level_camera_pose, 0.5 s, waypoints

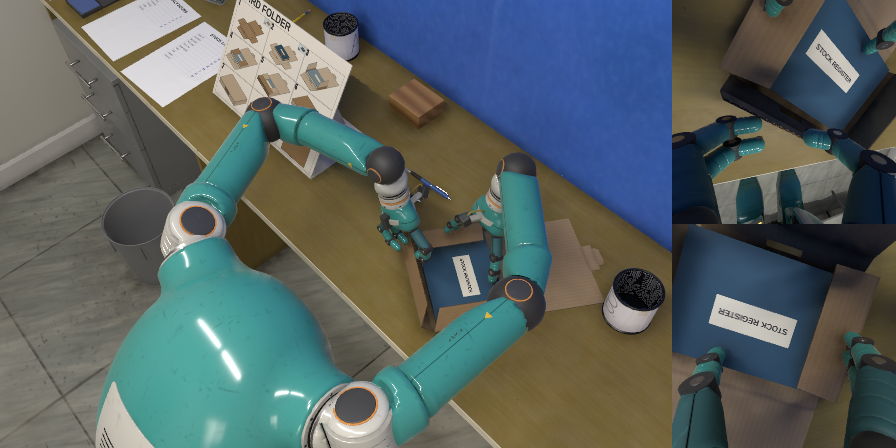R 206 1261 856, -29 95 -11, -47 -4 88, 126, tips 0 -75 146, 12 73 147, -12 75 147. L 74 1226 834, 21 96 -20, 62 -28 -73, 38, tips 0 28 129, 12 -29 130, -12 -26 130. Base. Camera 1302, -5 80 60, 100 7 0
R552815464471595489453496588126t500500500i500500500m500500500 L519807458521596480562472427038t500500500i500500500m500500500 B500500500

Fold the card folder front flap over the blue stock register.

Ri500500499m500492502 L518803459522596481565472429043t500503501i500499501m500497501
